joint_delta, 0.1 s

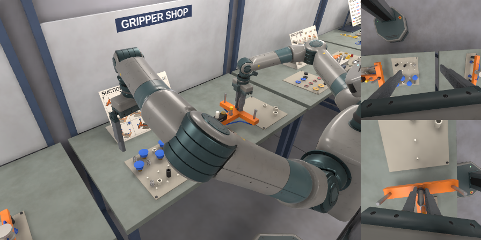R joints 109 41 -114 97 -77 77 163, 632 -256 112, 0 -1 -100, -94 35 0, 25. L joints -23 132 31 88 128 -92 18, 544 471 376, 0 0 -100, 0 100 0, 128. Torso joints 680. Base. Camera 9 785 887, 59 -55 -59, -69 -73 -2

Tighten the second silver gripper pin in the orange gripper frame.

R482506528501486517195510 B500500500
